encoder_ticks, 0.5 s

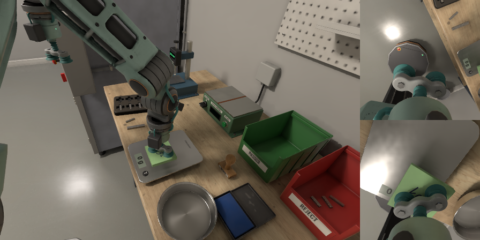R joints 140 -10 -37 125 -32 -21 -12, 424 -364 75, 0 0 -100, 0 -100 0, 0. L joints 152 -7 55 88 45 -62 11, 457 -46 290, 0 0 -100, 0 -100 0, 40. Torso joints 673. Camera 84 -516 501, 75 22 -63, 32 -95 5
3642,1935,1632,3471,1687,1805,1909,0,3773,1970,2671,3050,2558,1339,2177,40,673

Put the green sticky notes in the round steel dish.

3649,1937,1626,3475,1687,1799,1902,0,3773,1971,2672,3051,2558,1340,2177,40,673
